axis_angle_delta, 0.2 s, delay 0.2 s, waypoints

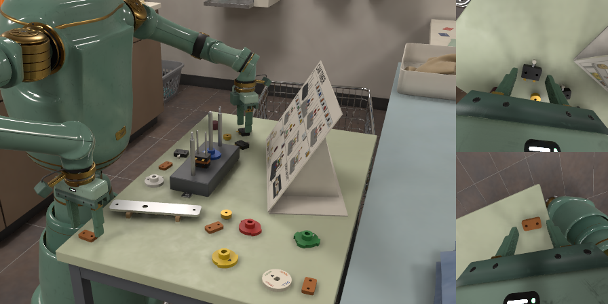R 257 -367 30, 0 0 -100, -98 20 0, 58. L 443 286 32, 0 0 -100, 60 -80 0, 57. Base. Camera 814 -1149 662, -26 86 -44, 96 29 0

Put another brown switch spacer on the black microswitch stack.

right position: 0.0 -0.1 -0.5
left position: 0.0 0.0 0.1
base: 0.0 0.0 0.0
